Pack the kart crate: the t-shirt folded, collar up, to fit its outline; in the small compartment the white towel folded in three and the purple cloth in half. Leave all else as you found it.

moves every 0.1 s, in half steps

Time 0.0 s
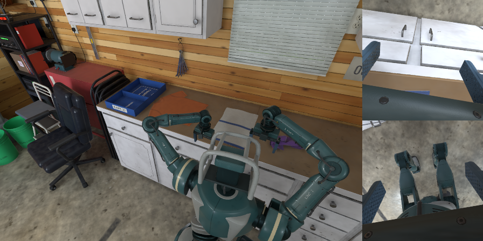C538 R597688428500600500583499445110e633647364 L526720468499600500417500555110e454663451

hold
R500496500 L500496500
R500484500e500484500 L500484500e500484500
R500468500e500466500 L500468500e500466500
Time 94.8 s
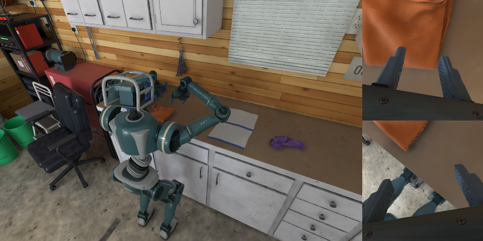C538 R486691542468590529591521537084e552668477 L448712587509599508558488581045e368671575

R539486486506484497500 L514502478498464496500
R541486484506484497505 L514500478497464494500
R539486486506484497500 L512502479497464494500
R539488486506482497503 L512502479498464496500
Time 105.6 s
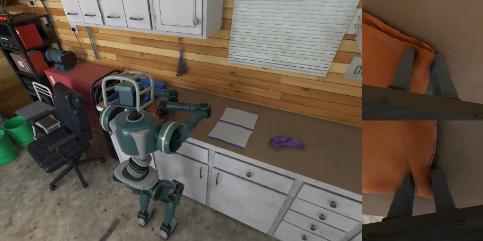C538 R454741558487591540588529464024e530684508 L471741587484592535588529462024e405677573

R498506502500498500490 L498506504500500502490
R498506502500500500490 L498506504500500502490
R500506502500500500492 L500506502500500500492
R500506500500500500492 L500506502500500500492
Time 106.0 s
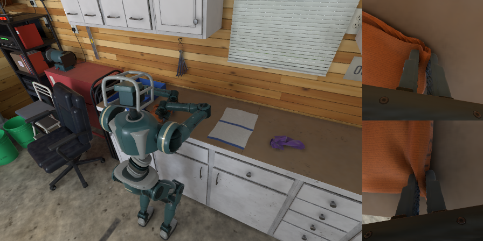C538 R454741558486590541589529464010e530685508 L471741587484592535588530462011e406676573

R500506502500500500495 L500508502500500500494
R500508502498500500495 L500508502500500498494
L500510500500500498495
hold
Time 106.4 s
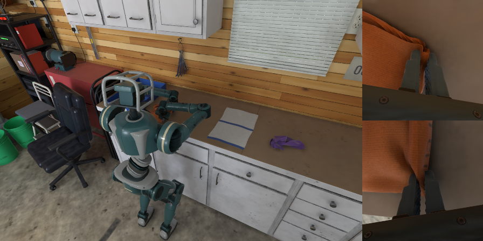C538 R454741558486590540588530464008e530685508 L471741587484592536588530463008e405676573

L500508500498500500500
hold
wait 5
R498496502500500498500 L498498502498502498500
R496486502498500496500 L496488502496502496500
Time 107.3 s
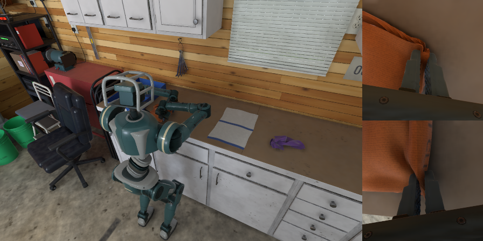C538 R453740559487591540589529464008e530684509 L471740587484592535588529461008e405676573

R494478503497502494500 L494480505495502494500
R494474501497502494500 L492474505497502494500
R488468503499502494500 L491466507499502494500
R485462508503502494500 L485462512499500494500
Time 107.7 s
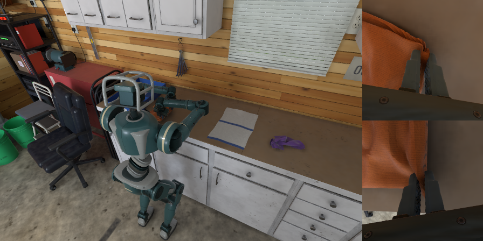C538 R452734560492591540589525462008e527680511 L469734589489594533588525460008e400674574

R483460510505500493500 L483460512499500494500
R485462510503500494500 L483460512501502492500
R485462510503502494500 L483460510501502492500
R483460510503502494500 L483462512501502492500
